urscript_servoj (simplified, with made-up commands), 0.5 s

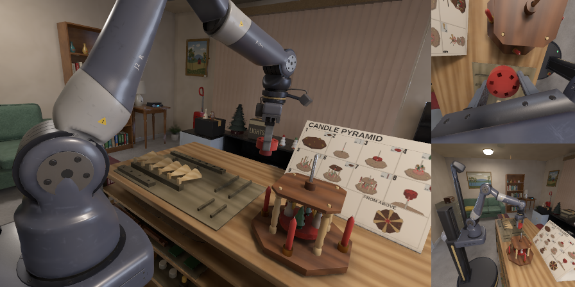R joints 16 34 73 0 73 51, 534 -135 1109, 0 0 -100, -92 -38 0, 61. Torso joints 589. Base. Camera -52 -377 1287, 77 57 -30, 61 -79 7
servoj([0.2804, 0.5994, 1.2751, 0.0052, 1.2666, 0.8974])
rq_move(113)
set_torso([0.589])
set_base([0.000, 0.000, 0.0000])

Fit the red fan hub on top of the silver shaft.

servoj([0.4827, 0.5769, 1.1328, -0.0041, 1.4362, 0.5782])
rq_move(127)
set_base([0.000, 0.000, 0.0001])
